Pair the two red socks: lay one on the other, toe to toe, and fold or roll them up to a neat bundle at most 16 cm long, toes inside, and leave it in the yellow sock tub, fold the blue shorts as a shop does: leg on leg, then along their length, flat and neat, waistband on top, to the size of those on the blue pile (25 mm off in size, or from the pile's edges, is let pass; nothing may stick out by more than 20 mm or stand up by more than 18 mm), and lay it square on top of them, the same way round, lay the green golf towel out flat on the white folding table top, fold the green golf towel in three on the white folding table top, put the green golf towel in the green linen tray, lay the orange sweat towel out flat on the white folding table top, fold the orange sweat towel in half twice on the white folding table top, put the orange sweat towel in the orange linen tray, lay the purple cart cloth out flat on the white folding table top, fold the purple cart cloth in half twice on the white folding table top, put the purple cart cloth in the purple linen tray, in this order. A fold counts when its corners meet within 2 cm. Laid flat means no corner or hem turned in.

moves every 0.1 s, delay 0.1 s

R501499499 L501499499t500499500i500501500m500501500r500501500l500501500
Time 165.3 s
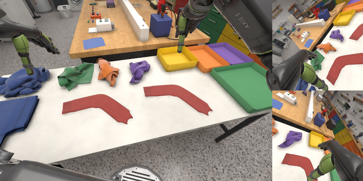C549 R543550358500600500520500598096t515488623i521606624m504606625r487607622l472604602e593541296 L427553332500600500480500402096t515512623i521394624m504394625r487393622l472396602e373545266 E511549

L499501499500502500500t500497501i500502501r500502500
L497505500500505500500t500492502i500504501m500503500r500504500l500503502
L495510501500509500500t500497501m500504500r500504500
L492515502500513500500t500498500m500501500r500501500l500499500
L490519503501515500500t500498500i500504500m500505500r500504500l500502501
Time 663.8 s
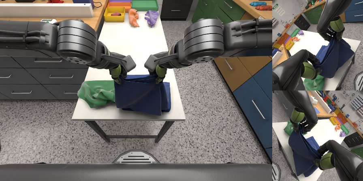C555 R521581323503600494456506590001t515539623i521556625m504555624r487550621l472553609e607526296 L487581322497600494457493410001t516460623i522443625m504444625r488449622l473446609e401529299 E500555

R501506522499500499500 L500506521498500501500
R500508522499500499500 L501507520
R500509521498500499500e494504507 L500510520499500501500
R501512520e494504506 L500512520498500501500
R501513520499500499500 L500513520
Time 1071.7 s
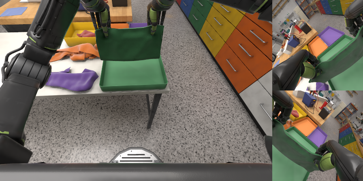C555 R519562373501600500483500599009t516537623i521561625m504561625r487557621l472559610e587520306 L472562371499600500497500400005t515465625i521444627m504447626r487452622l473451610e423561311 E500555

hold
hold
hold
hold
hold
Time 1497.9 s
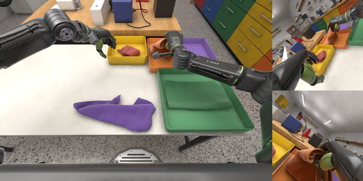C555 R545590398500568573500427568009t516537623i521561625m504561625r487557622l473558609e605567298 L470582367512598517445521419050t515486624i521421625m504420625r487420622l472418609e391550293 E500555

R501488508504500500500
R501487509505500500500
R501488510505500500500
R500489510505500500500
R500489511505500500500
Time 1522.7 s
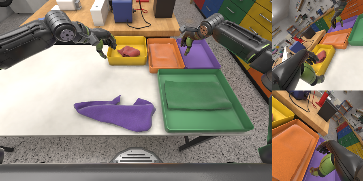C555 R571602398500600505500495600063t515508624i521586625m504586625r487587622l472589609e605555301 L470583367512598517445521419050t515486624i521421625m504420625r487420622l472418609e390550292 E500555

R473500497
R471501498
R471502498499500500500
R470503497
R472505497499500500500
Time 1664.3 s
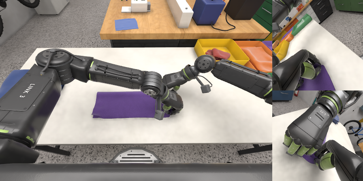C555 R541621332498600501400498499000t515541622i521558625m504555623r488554622l472555609e619567283 L540622307499600500400499499000t516456621i521444624m504442624r487444621l472443609e442560316 E500555

Lt501493498m500503499
hold
L498500499r500501500
Li499506498m500503499l500501500
Lt501493497r500502500
Li499507498
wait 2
R499498499 L499498499t501492497m500503499
R499495499 L498495499
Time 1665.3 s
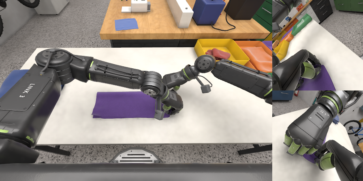C555 R541621331498600501400498499000t514541622i521558625m504555623r488553621l472555609e619567283 L540622307498600500400498499000t516456621i521444625m504443624r487446622l472445609e442559316 E500555

R498492499 L498492499500500499500l500501500
R498490499499500499500t502510497 L497489499500500498500m500503499r500501500
R498489499 L498487499i500507498
R498488500 L498486499501500499500
R498489500 L498488499501500499500t501491497m500503499
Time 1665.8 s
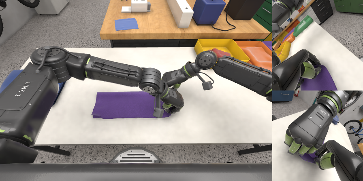C555 R541617331499600500400499499000t515544622i521558625m504556624r488553621l472555609e619565284 L539617307500600500400500499000t516456622i521445625m504444624r487447622l472446609e441557316 E500555

R498490499500500499500r500499500 L498490499500500499500i499507497r500501500
R498492499i500491497 L499492499m500504499l500501500
R498495499 L499494499500500499500i499508497r500502500
R499497499 Lt501491496
Rt501508497m500497500
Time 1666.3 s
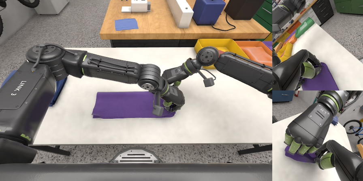C555 R540613331500600499400500499000t515544622i521558625m504556624r488553621l472555609e619564285 L539613307502600500400502499000t516455622i521444625m504444625r487448622l472446609e439555316 E500555

hold
Rl500499500 Lt501490496
Rt501509497i499490497
R499502500r500499500 L499503499
R500506500m500497499 L500507499
R500508499t501510496l501499500 L500509498500500501500
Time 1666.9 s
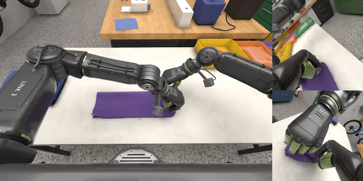C555 R540614331500600499400500499000t515544622i521558626m504555625r488552622l472554609e619564285 L539614307502600500400502499000t515456622i521445625m504444625r487448622l472447609e439556316 E500555

R500508499r500499500 L500510498
R500508499 L500510499
R500507499501499500500 L499509499500500501500
R500504499 L499506499
hold
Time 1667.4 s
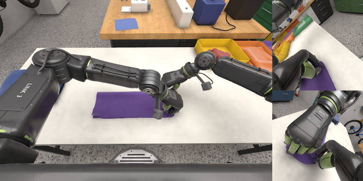C555 R540619331500600500400500498000t515544622i521558626m504555625r488551622l473553609e619566284 L539620307500600500400500499000t515456622i521445625m504444625r487448622l472447609e441559316 E500555

hold
L500499499
L501499500500500499500t501494498i500506498m501502499r500499499l500498500
L502499500t500506501i500497500m500495500r500492500l500492500
L502498500500499499500t500512502i500494500m500494500r500489500l500493500
L504498499t499523502i500483500m500484500r501486500l500485500
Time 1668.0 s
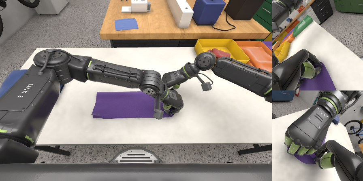C555 R541619331500600500400500498000t515544622i521558626m504555625r488551621l473553609e619566284 L540620307500600500400500499000t516456622i521444625m504444625r487446622l472444609e441560316 E500555

L505498499500500499500t500513502i500492501m500495501r500494500l500493500
L506498500t500516500i500486500m500487500r500488500l501488500
L506497500501500499500t500505500i500496500m500496500r500493500
L505497500t500507500i500493500m500492500r500490500l500490500
L504496500e505496501
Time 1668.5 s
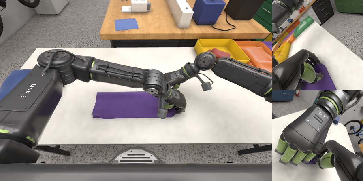C555 R541619331500600500400500498000t515544622i521558626m504555625r488551621l473553609e619566284 L543619307502600500400502499036t515479624i521428625m504428625r487429622l473428610e444560316 E500555

L503495499t500503500i500497500e505494501
R499499499 L502494499
L501495499
hold
hold
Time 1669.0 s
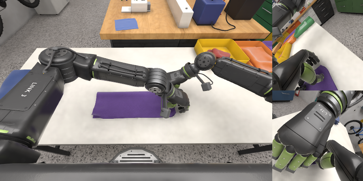C555 R541619331500600500400500498000t515544622i521558626m504555625r488551621l473553609e619566284 L545617307502600501400502499042t515482624i521424625m504425625r487424622l472422609e446558316 E500555

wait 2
L496499500t500499500m500501500r500501500l500501500
L492499500499500500500r500503500l500503500
L489499500t500494500i500503500m500502500
L488499500t500497500i500504500m500503500r500503500
L491500501t500496500i500503500m500502500
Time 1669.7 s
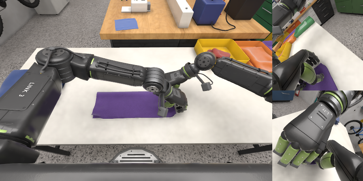C555 R541619331500600500400500498000t515544622i521558626m504555625r488551621l473553609e619566284 L543617308502600499400502498040t515481624i521425625m504426625r487426622l472425609e443558316 E500555

L494501500t500501500i499500500r500502500l500502500
L497503499t500495499i500502499m500502499r500505500l500506500
L499506499t500501500i500501500m500501500r500500499l501500500
L499506499r500499500
L499504499r500497500
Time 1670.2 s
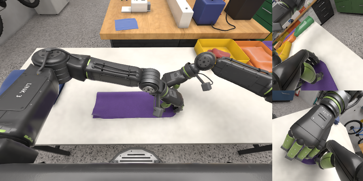C555 R541619331500600500400500498000t515544622i521558626m504555625r488551621l473553609e619566284 L540619308502600499400502499032t515476624i521429625m504429625r487430622l472429610e441559316 E500555

hold
hold
hold
L499500499
L499501499
L499502500
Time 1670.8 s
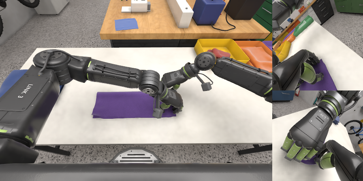C555 R541619331500600500400500498000t515544622i521558626m504555625r488551621l473553609e619566284 L540621308502600499400502499035t515478624i521428625m504429625r487428622l473426609e441560316 E500555

L499502500
L499502499
L499502499m500499500
L499502499500500501500
Lt500499500
Li500499500
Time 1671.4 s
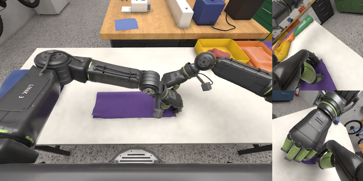C555 R541619331500600500400500498000t515544622i521558626m504555625r488551621l473553609e619566284 L540621308501600500400501499035t515479624i521429625m504429625r487428622l473426609e441560316 E500555

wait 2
L498502499t500497500i500501500m500501500r500506500l500506500
Lt501490498i500505499m500502499
L497502499t501483496i500509498m500504499
L496502499t501482496i500509498m500505499
L496501499i500507499r500502500l500502500
L496501499t501493499i500505500m500504500r500503500l500503500
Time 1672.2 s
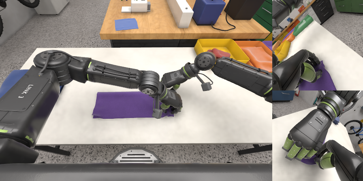C555 R541619331500600500400500498000t515544622i521558626m504555625r488551621l473553609e619566284 L540622308501600500400501499016t516464621i521435624m504432624r487433622l473431610e440561316 E500555

L496502499t500496499i500505499m500504500r500504500l500504500
L496502499t500496499i500505499m500504500r500504500l500504500
L496502499t500496499i500505499m500504500r500504500l500504500
L496502499
L496502499t500497499m500502500r500503500l500502500
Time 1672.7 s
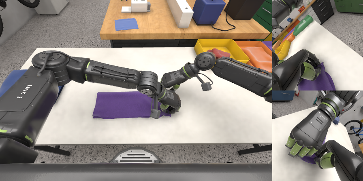C555 R541619331500600500400500498000t515544622i521558626m504555625r488551621l473553609e619566284 L539622308502600500400502498002t516457620i521442623m504438623r487438622l473436610e439561316 E500555

L496502499t500496499i500504499m500502500r500503500l500502500
L496502499l500502500
L495502499t501495499
Li499505499m500502500r500501500l500502500
L496502499r500502500
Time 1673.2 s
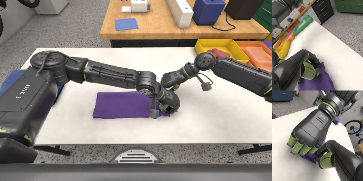C555 R541619331500600500400500498000t515544622i521558626m504555625r488551621l473553609e619566284 L537622308502600499400502499000t516456620i521442623m504441623r487442622l473440610e438561316 E500555

L496502499t500495498i499506499m500502500
Lt501494498i500507499m500502500l500501500
Ll500501500
Lt501493498i500507498m500502500r500502499l500502500
Lt501492497i500508498m500503500
